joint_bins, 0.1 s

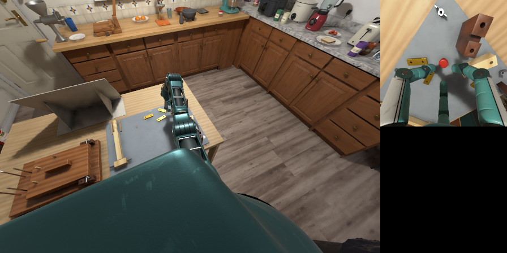R joints -76 56 52 16 -70 156, 200 615 90, 0 0 -100, 17 -98 0, 39, tips 0 -28 152, 24 14 152, -24 14 152. Torso joints 666. Base. Head 64 56. Camera 61 64 688, 25 50 -83, 90 -44 0

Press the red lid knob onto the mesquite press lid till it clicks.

128 127 120 129 137 125 68 128 128 128 128 128 128 128 128 128 128 128 128 128 128 128
